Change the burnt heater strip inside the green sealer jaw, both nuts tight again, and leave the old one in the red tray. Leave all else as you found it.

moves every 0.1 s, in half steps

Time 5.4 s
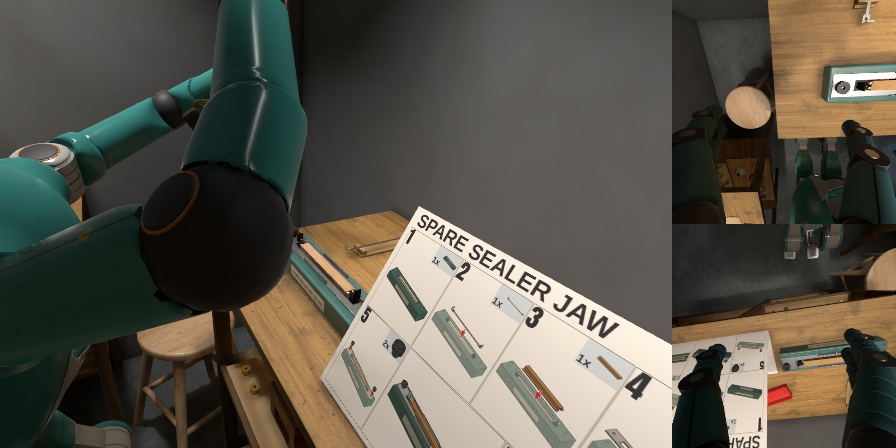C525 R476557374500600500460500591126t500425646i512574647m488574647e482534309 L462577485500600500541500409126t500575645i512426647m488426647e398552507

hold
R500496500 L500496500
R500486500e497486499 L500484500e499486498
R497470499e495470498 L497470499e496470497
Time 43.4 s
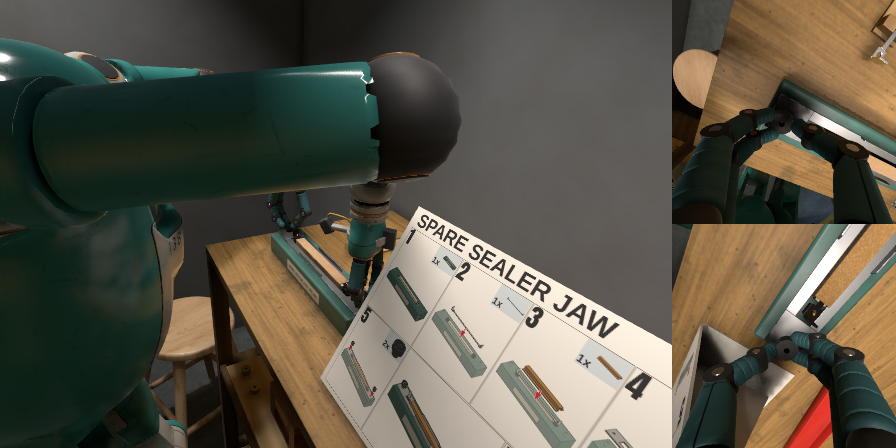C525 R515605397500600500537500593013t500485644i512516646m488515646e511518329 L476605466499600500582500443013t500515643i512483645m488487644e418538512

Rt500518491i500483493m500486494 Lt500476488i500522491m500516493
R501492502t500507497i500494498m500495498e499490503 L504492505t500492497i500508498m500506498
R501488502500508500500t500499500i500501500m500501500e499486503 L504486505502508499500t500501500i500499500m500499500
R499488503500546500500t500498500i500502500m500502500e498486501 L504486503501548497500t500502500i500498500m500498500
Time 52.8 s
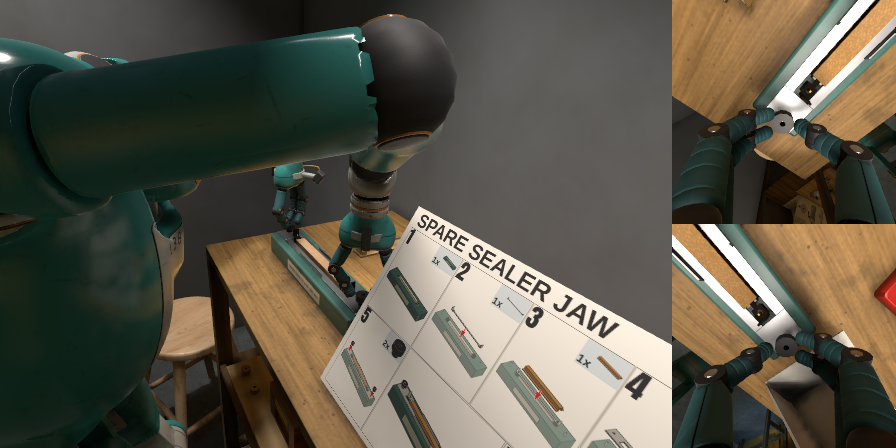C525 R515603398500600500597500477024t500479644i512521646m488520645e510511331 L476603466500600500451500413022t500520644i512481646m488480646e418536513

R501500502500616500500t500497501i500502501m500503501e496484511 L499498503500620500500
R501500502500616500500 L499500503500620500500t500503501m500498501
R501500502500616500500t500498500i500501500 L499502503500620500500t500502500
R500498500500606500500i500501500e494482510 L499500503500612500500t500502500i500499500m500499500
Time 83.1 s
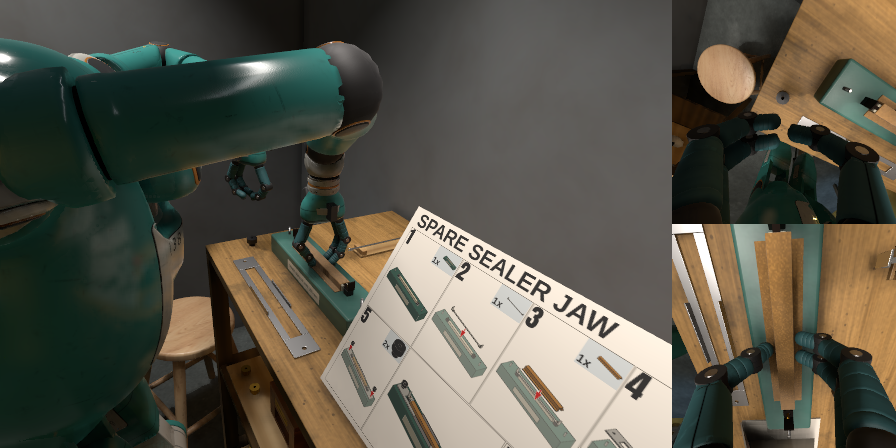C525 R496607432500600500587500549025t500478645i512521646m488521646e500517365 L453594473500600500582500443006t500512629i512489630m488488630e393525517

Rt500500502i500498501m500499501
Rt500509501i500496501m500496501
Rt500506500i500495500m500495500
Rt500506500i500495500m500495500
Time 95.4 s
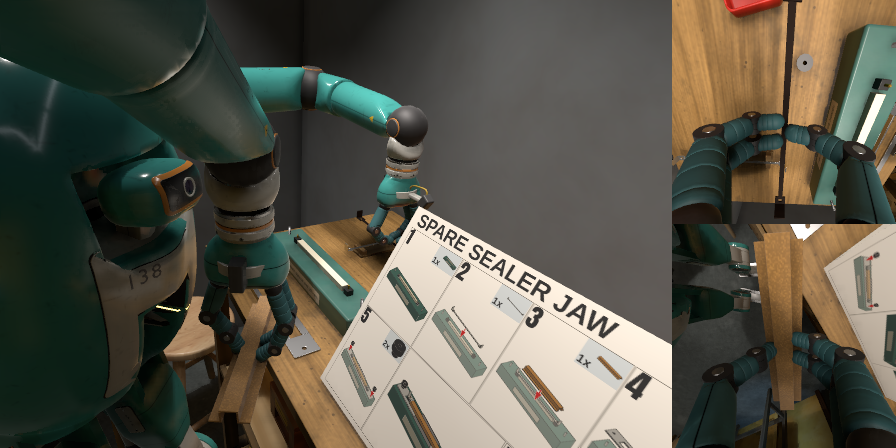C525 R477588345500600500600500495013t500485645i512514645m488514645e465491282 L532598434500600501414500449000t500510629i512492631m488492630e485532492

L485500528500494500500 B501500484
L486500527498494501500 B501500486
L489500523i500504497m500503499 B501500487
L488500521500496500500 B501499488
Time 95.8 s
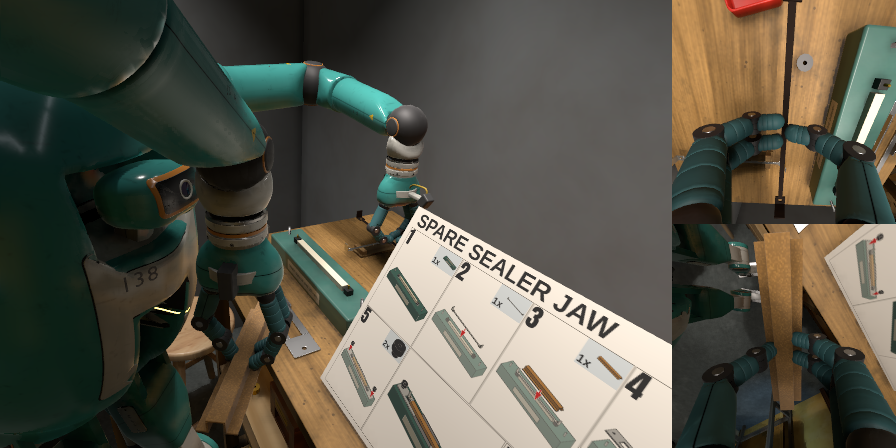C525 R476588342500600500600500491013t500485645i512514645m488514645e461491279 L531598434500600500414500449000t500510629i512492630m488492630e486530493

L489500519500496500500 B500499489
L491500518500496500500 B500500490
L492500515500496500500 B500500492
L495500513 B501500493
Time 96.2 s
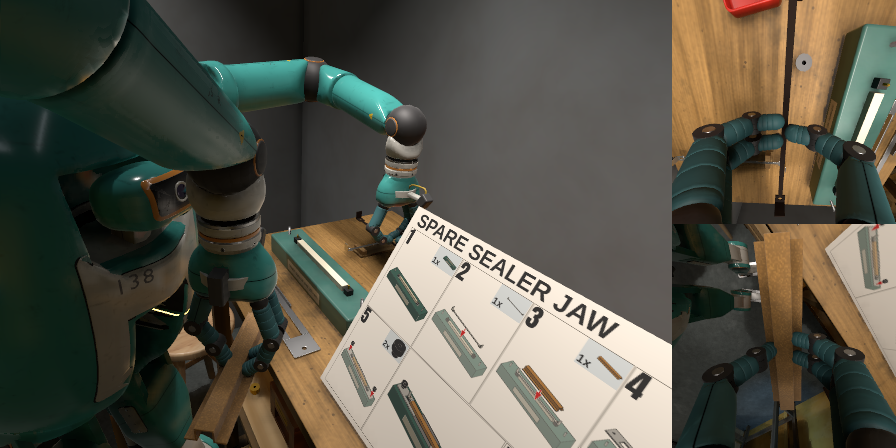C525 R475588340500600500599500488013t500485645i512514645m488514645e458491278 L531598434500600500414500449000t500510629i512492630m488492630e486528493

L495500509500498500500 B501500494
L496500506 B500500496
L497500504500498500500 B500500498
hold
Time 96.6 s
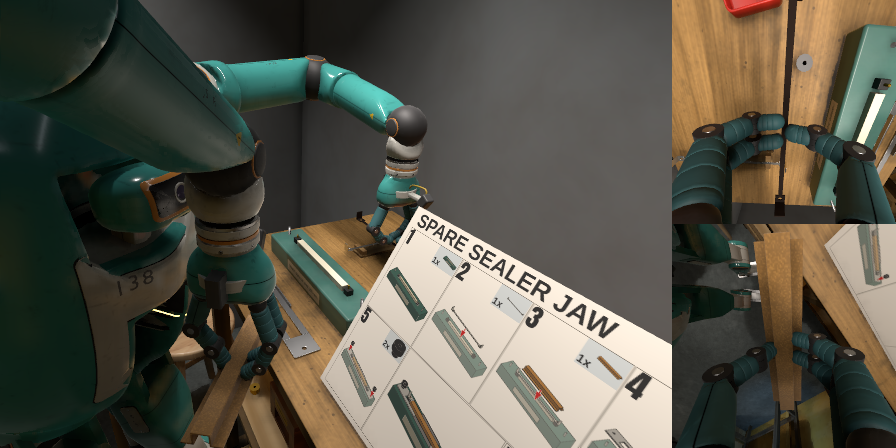C525 R475588339500600500599500487013t500485645i512514645m488514645e457491277 L531598434500600500414500449000t500510629i512492630m488492630e487527493

hold
L501500502
hold
hold
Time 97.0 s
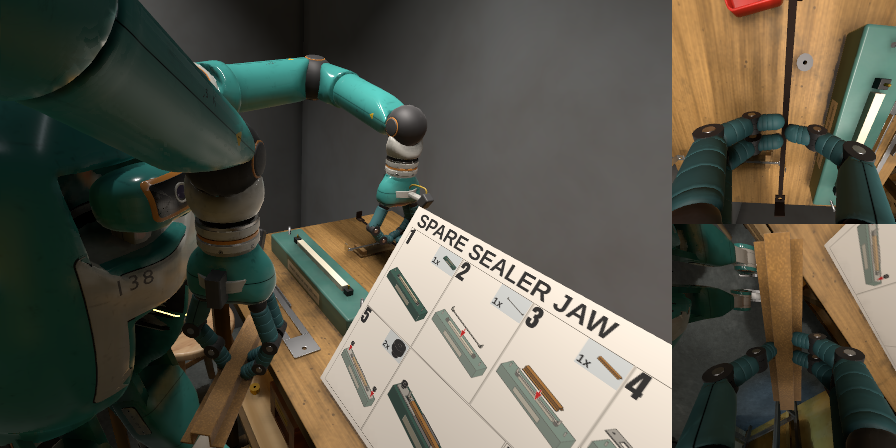C525 R475588339500600500599500487013t500485645i512514645m488514645e457491277 L531598434500600500414500449000t500510629i512492630m488492630e487527493

hold
L511498490500498500500
L524500477499496498500
L540502458499494498500
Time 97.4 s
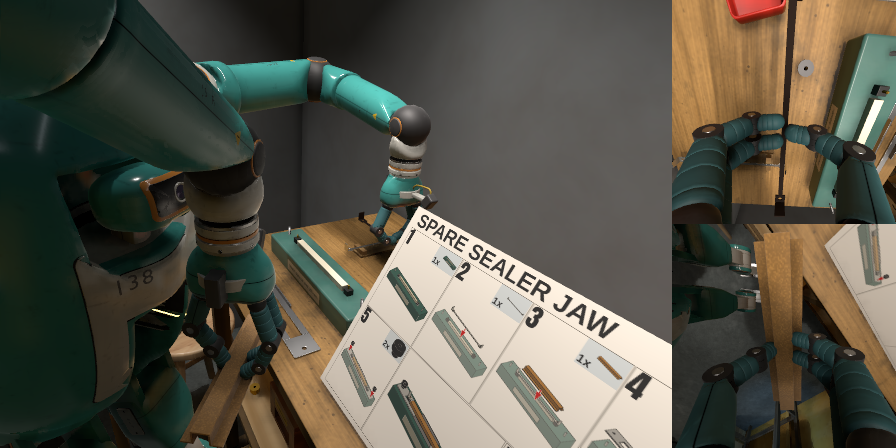C525 R475588339500600500599500487013t500485645i512514645m488514645e457491277 L534598432500600500415500447000t500510629i512492630m488492630e489528491

L553504445499492498500
L563506438498490496500
L567508436496490497500
L569508435496490497500
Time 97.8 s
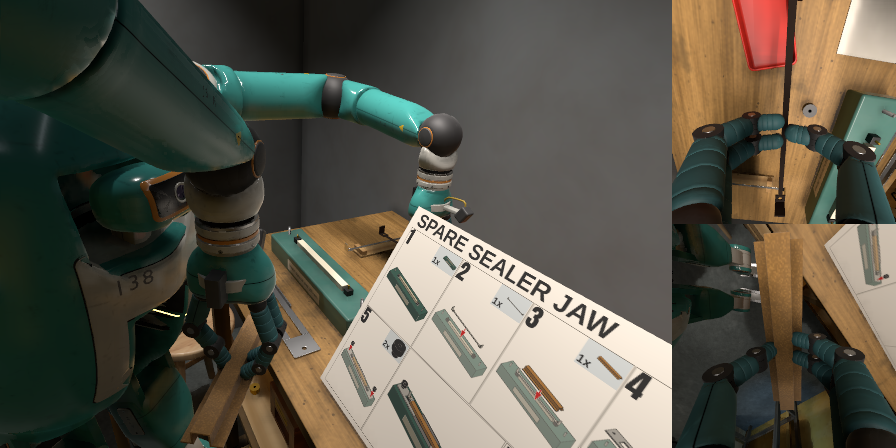C525 R475588339500600500599500487013t500485645i512514645m488514645e457491277 L547599419502600498419500442000t500510629i512492630m488492630e500535479

L570508433498488496500
L569506431498488496500
L569506431498490496500
L569506431498490496500
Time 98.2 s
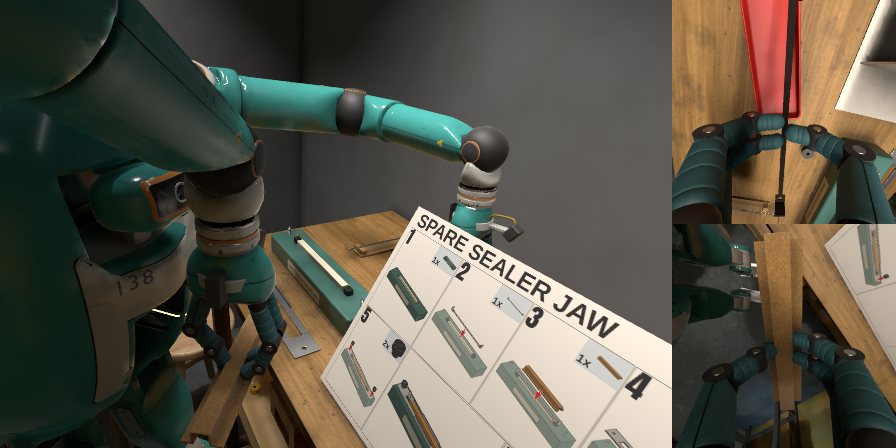C525 R475588339500600500599500487013t500485645i512514645m488514645e457491277 L562600404503600497424500435000t500510629i512492630m488492630e509540461

L566506430498490496500
L563508434496490495500
L561512439496490495500
L549524454494492492500
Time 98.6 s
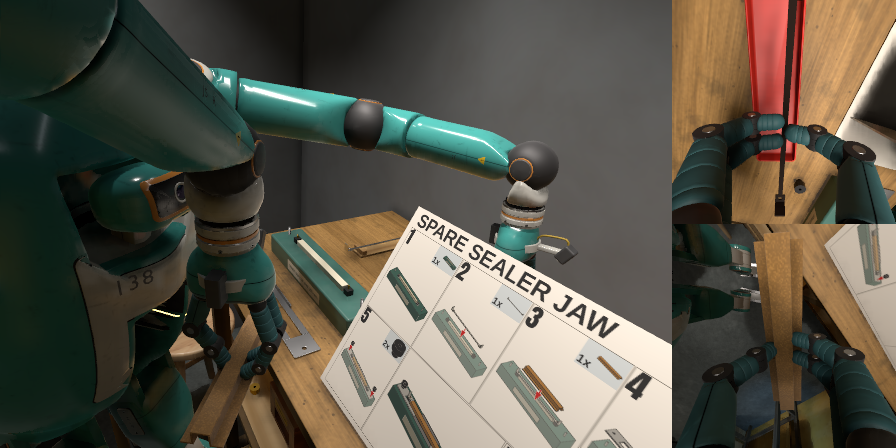C525 R475588339500600500599500487013t500485645i512514645m488514645e457491277 L575602390505600495429500429000t500510629i512492630m488492630e514542440

L533532468493496490500
L518532487493498490500
L507524496494498492500
L501514502
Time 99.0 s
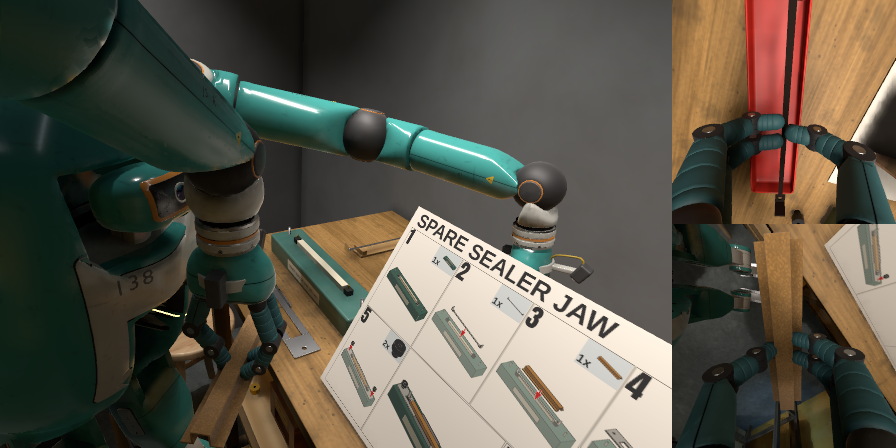C525 R475588339500600500599500487013t500485645i512514645m488514645e457491277 L580609385511599490431500428000t500510629i512492630m488492630e514545436

hold
hold
hold
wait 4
L500502500
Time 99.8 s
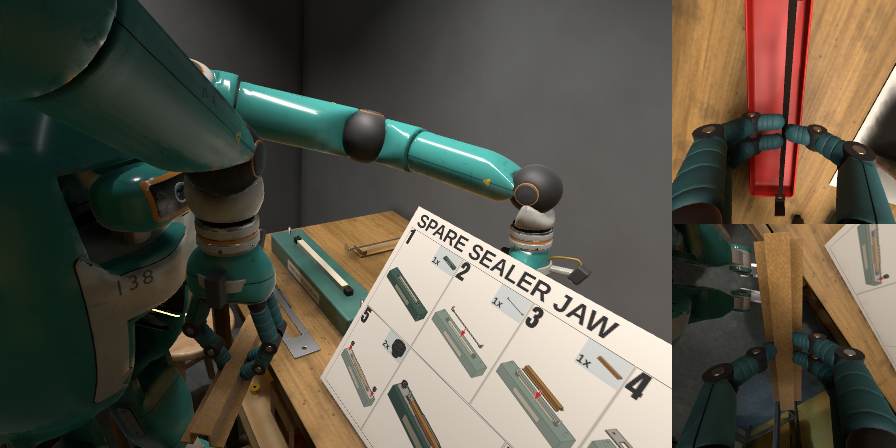C525 R475588339500600500599500487013t500485645i512514645m488514645e457491277 L580609385512599490431500428000t500510629i512492630m488492630e514545437

L500504500
L500504500
hold
hold
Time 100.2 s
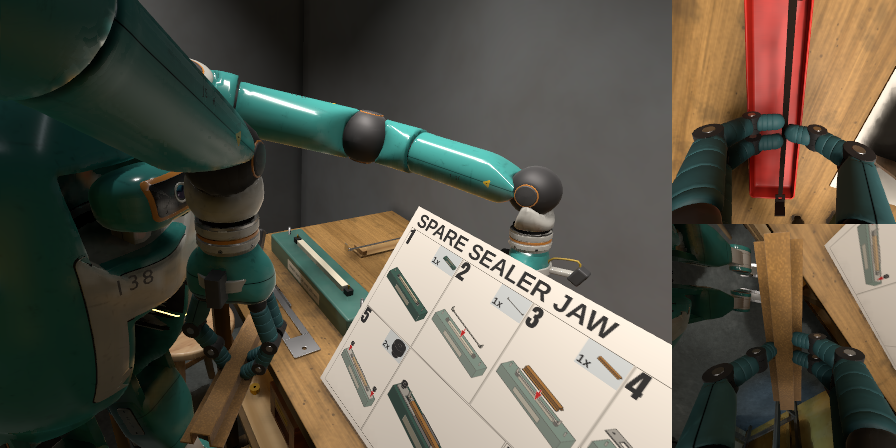C525 R475588339500600500599500487013t500485645i512514645m488514645e457491277 L580610385512599490431500428000t500510629i512492630m488492630e514546436

L506514499
L511526499
L509536500
L505536502
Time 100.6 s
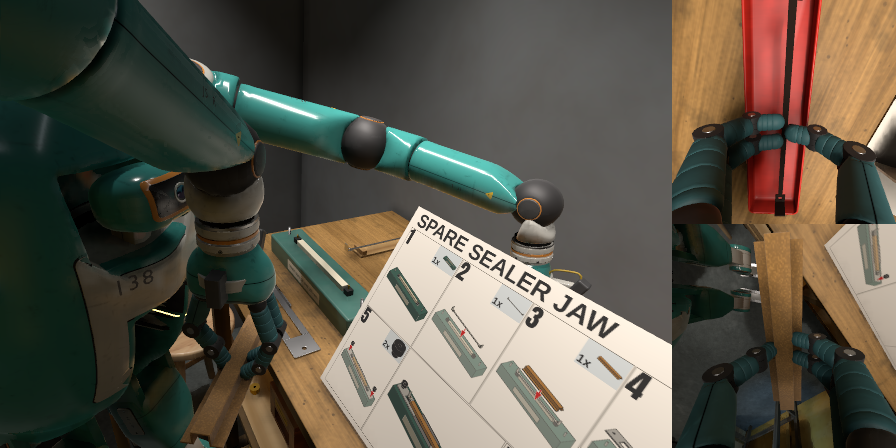C525 R475588339500600500599500487013t500485645i512514645m488514645e457491277 L582616385511599490431500428000t500510629i512492630m488492630e514548433

L502528504
L501516502
hold
hold
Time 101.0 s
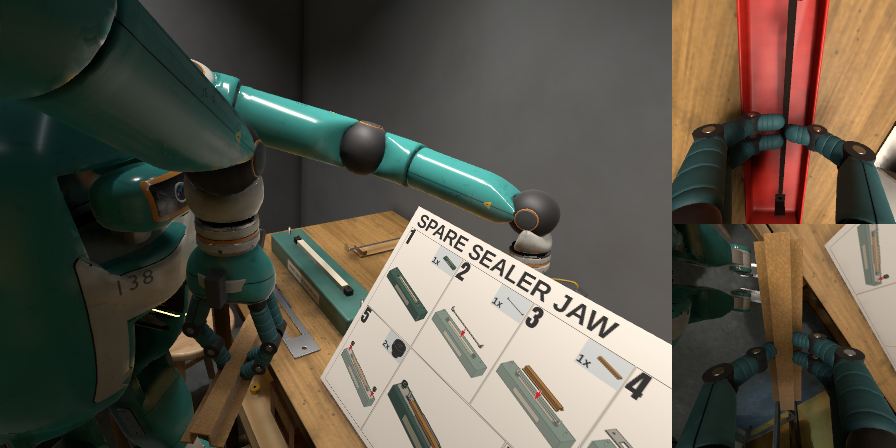C525 R475588339500600500599500487013t500485645i512514645m488514645e457491277 L582619385512599490431500428000t500510629i512492630m488492630e513550432

L500500500
hold
Lt500497499i500502499
Lt500499500i500501500m500501500
Lt500501500i500499500m500499500
Lt500502500i500497500m500497500
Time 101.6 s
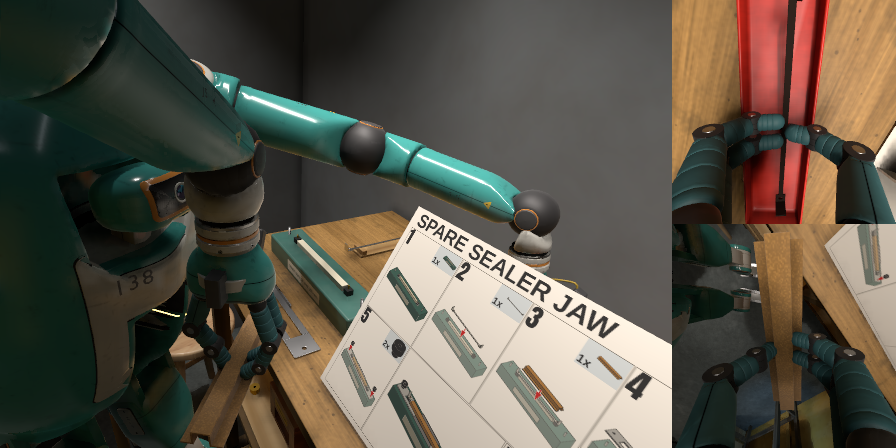C525 R475588339500600500599500487013t500485645i512514645m488514645e457491277 L582619385512599490431500428000t500510630i512492630m488492631e513550432

Lt500504500i500496500m500496500
Lt500504500i500495500m500495500
hold
hold
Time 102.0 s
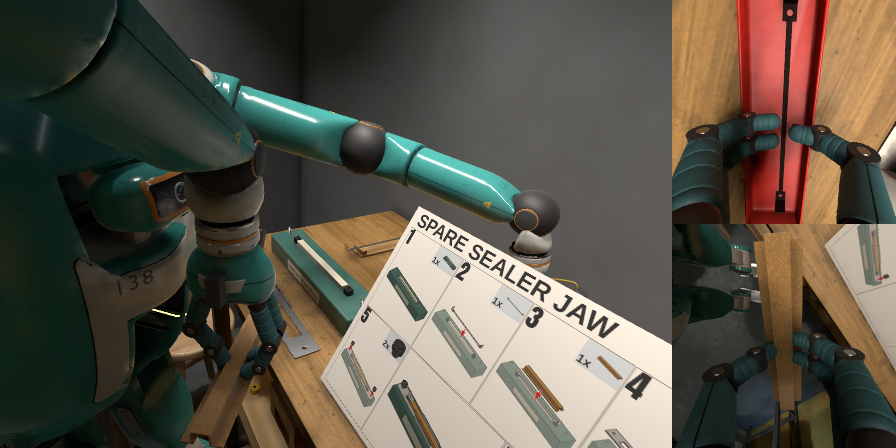C525 R475588339500600500599500487013t500485645i512514645m488514645e457491277 L582619385512599490431500428009t500514630i512488630m488488631e513550432

hold
L500494500
L500488500
L497474504502498504500
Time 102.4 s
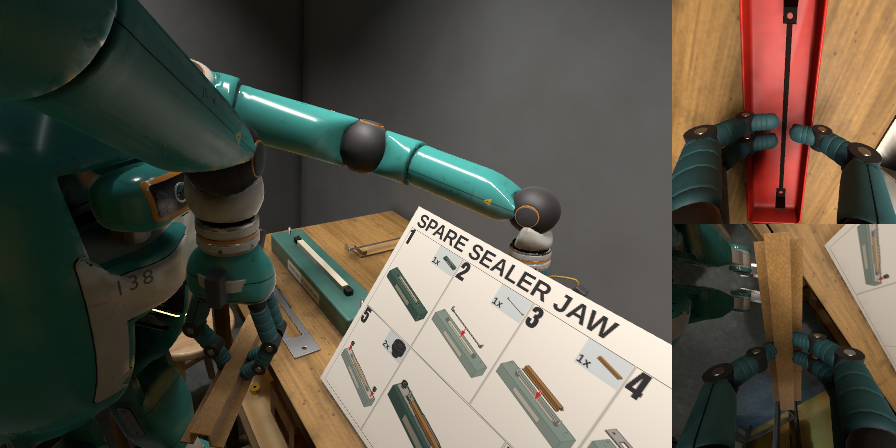C525 R475588339500600500599500487013t500485645i512514645m488514645e457491277 L582617386511599490431500428010t500514630i512487630m488487631e514549433

L493462512505496506500
L484462530505488506500
L474474551504480507500
L468484567502474508500
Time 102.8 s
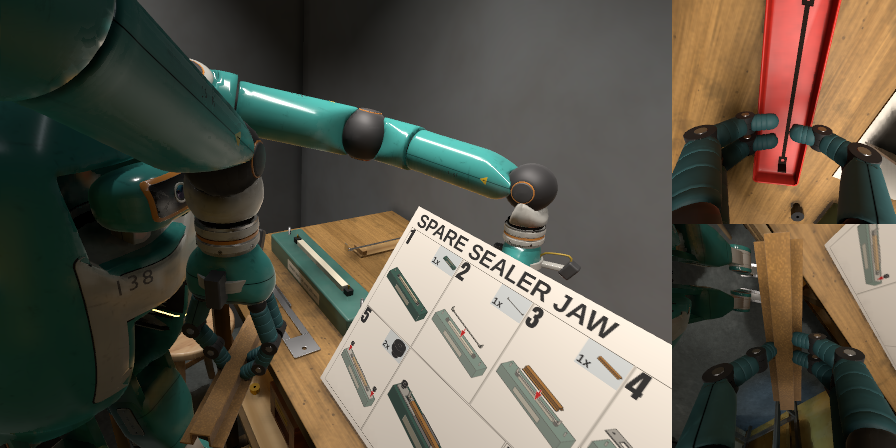C525 R475588339500600500599500487013t500485645i512514645m488514645e457491277 L578610394507600494439500420010t500514630i512487630m488487631e514545440

L465490575501472506500
L463496578500470504500
L460502577500470504500
L461504579500470504500
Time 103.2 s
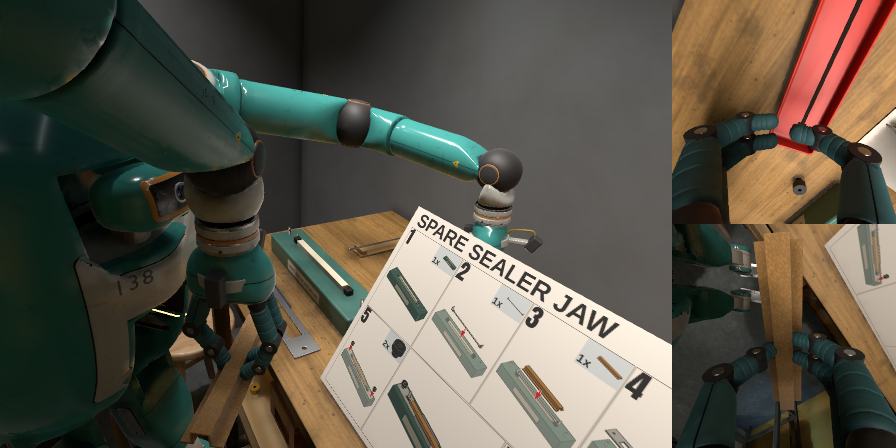C525 R475588339500600500599500487013t500485645i512514645m488514645e457491277 L570609409506600496456499410010t500514630i512487630m488487631e510544459

L462502581499468503500
L464500582499468503500
L464500582500470504500
L463498580500470504500
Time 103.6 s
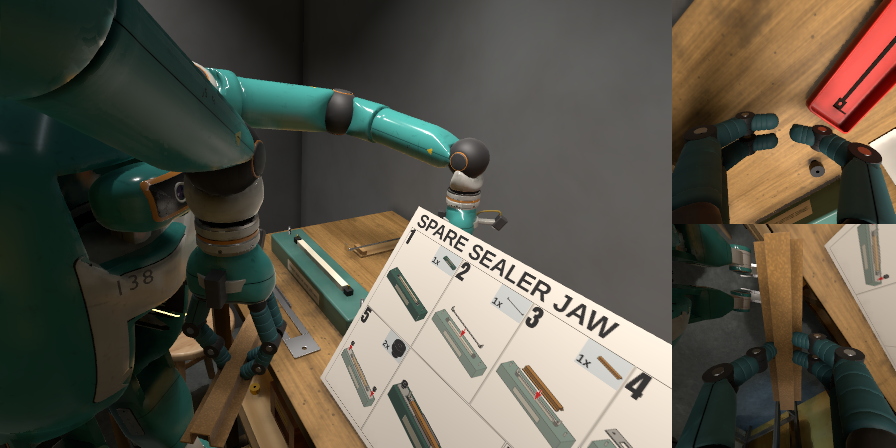C525 R475588339500600500599500487013t500485645i512514645m488514645e457491277 L562610426505600496479498402010t500514630i512487630m488487631e502542475

L463496580500470504500
L463496580500470504500
L463496580500470504500
L461496579501468502500
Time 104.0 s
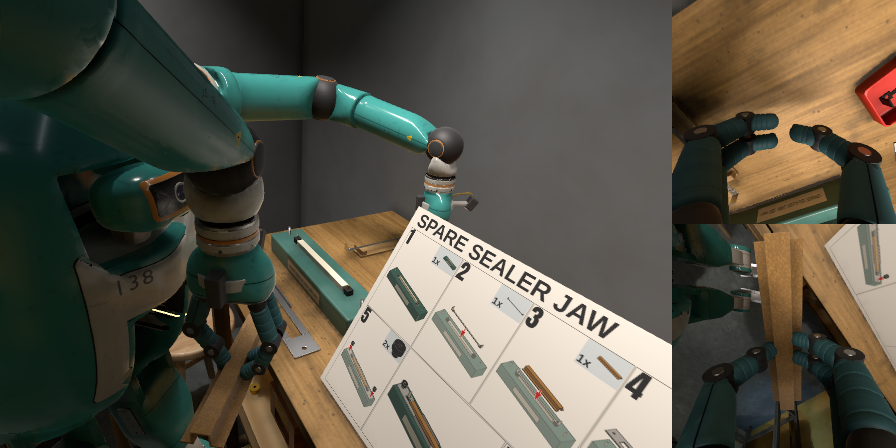C525 R475588339500600500599500487013t500485645i512514645m488514645e457491277 L553609446503600497505497400010t500514630i512487630m488487631e492537487

L460496577501468502500
L462496577502470504500
L463498578502470504500
L464500577501470502500
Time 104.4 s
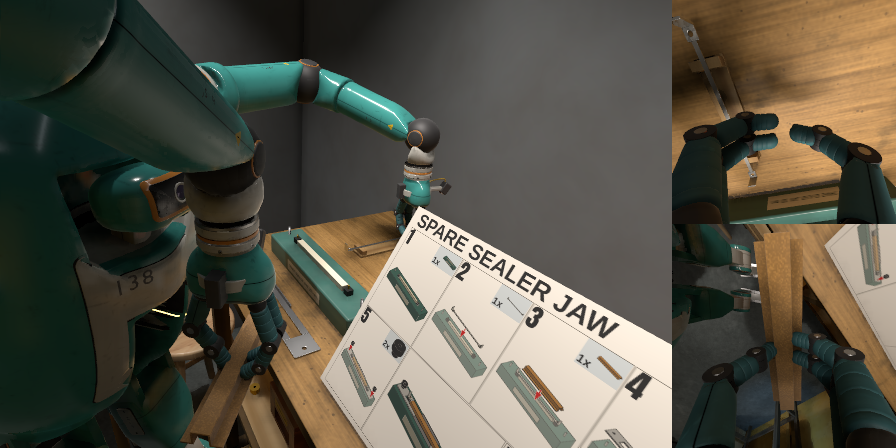C525 R475588339500600500599500487013t500485645i512514645m488514645e457491277 L545608463502600499528499404010t500514630i512487630m488487631e482530497

L464500577499470503500
L464502573501472502500
L467506565501476502500
L476510543501484502500
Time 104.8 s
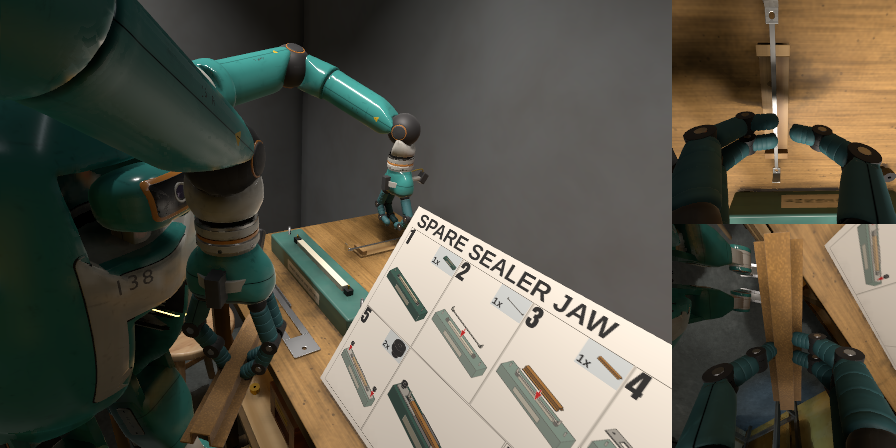C525 R475588339500600500599500487013t500485645i512514645m488514645e457491277 L538609478501600500546499411010t500514630i512487630m488487631e473522502

L487512524501490502500
L494508510
hold
hold
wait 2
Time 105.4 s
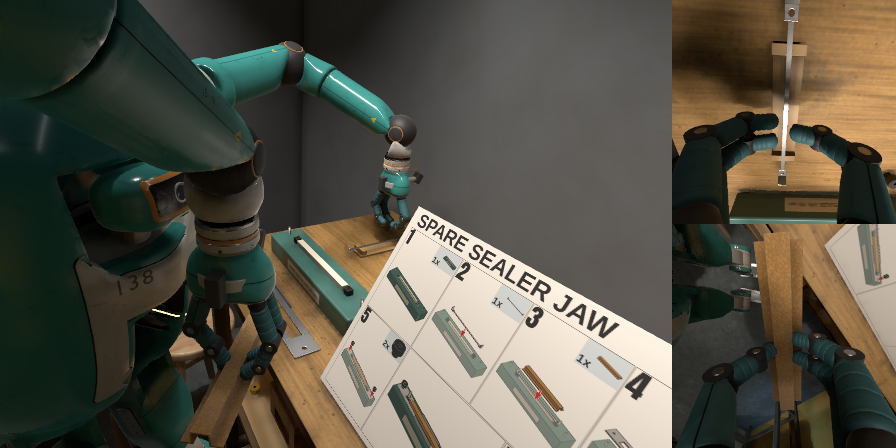C525 R475588339500600500599500487013t500485645i512514645m488514645e457491277 L537610480500600500548500412010t500514630i512487630m488487631e472521502

hold
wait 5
L499508498
L498520496
L497532495
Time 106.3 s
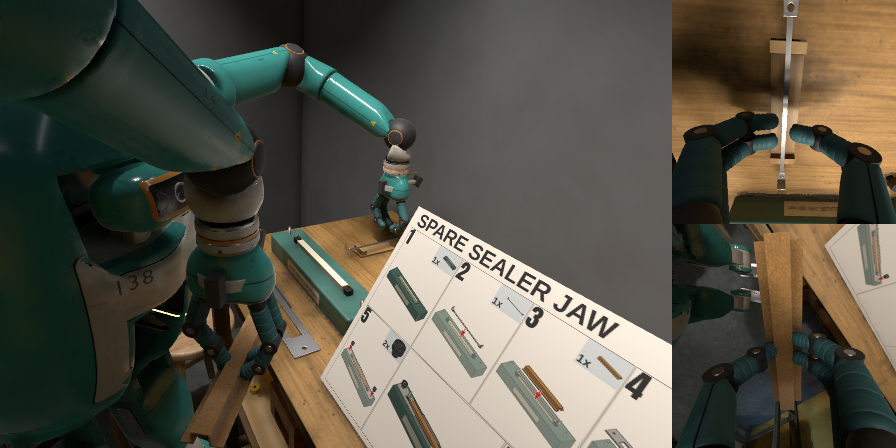C525 R475588339500600500599500487013t500485645i512514645m488514645e457491277 L537613479500600500548500412010t500514630i512487630m488487631e472522502

L497536495500498500500
L499532498
L500526500
L500520500
